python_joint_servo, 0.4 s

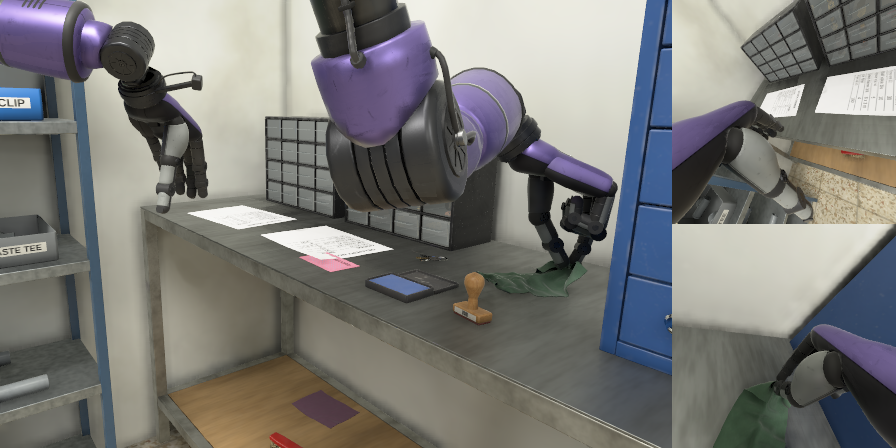R joints 12 16 17 85 -28 -84 67, 639 -839 939, 0 -11 -99, 5 -99 11, 0, tips 26 70 216, 29 95 218, 12 79 110, -18 75 98, -39 74 89. L joints 62 14 -91 88 25 -75 85, 764 -24 1010, 0 0 -100, -100 0 0, 168, tips 26 19 216, 37 -182 218, 7 -183 219, -22 -184 213, -49 -181 180. Torso joints 792. Camera -349 -502 1207, 97 11 -22, 11 -99 1
right.servo_j([0.212, 0.287, 0.300, 1.479, -0.489, -1.464, 1.176])
right.gripper.move(0.000)
right.move_thumb(0.026, 0.070, 0.216)
right.move_index(0.029, 0.095, 0.218)
right.move_middle(0.012, 0.079, 0.110)
right.move_ring(-0.018, 0.075, 0.098)
right.move_little(-0.039, 0.074, 0.089)
left.servo_j([1.088, 0.238, -1.592, 1.534, 0.439, -1.311, 1.475])
left.gripper.move(0.168)
left.move_thumb(0.026, 0.019, 0.216)
left.move_index(0.037, -0.182, 0.218)
left.move_middle(0.007, -0.183, 0.219)
left.move_ring(-0.022, -0.184, 0.213)
left.move_little(-0.049, -0.181, 0.180)
torso.move(0.792)

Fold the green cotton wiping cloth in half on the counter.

right.servo_j([0.227, 0.302, 0.329, 1.433, -0.430, -1.439, 1.143])
right.move_thumb(0.028, 0.087, 0.210)
right.move_index(0.032, 0.077, 0.211)
right.move_little(-0.038, 0.074, 0.089)
left.servo_j([1.088, 0.238, -1.592, 1.533, 0.440, -1.311, 1.474])
